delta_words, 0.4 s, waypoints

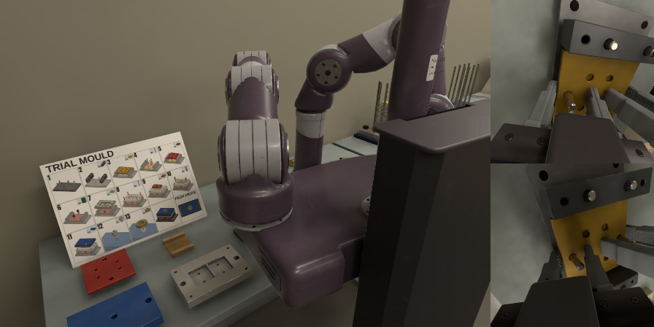R 88 607 784, -21 92 32, -49 -39 78, 36. L 43 607 855, 14 96 -23, 52 -27 -81, 46. Base. Camera 644, -2 44 90, 100 5 0

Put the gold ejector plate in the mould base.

R down 3 near 1 tipaway 0 L down 1 close 1 B500500500
